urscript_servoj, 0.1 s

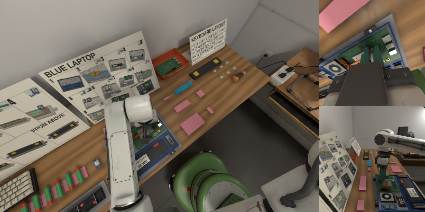R joints -97 55 103 118 -54 -96 -4, 617 141 43, 0 0 -100, -33 -94 0, 13. Torso joints 493. Base. Head -35 68. Camera 489 162 569, 31 -22 -93, -57 -82 0
servoj([-1.7010, 0.9660, 1.8037, 2.0627, -0.9392, -1.6729, -0.0640])
rq_move(221)
set_torso([0.493])
set_base([0.000, 0.000, 0.0000])
set_head([-0.6103, 1.1848])

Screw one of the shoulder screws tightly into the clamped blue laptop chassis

servoj([-1.7483, 0.8709, 1.7561, 2.0720, -0.8705, -1.7559, -0.4445])
set_base([0.000, 0.000, -0.0002])
